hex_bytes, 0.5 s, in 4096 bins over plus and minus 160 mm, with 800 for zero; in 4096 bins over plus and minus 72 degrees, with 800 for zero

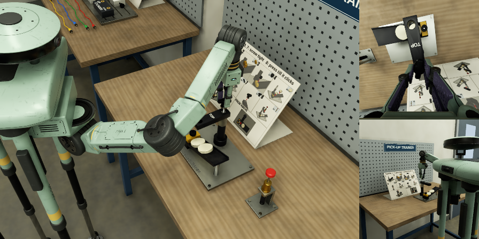R 164 810 954, 1 100 1, -30 0 96, 23. Base. Camera 1037, 0 69 73, 100 -1 0

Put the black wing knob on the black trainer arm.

7FC8058BF800800800DEB800800800
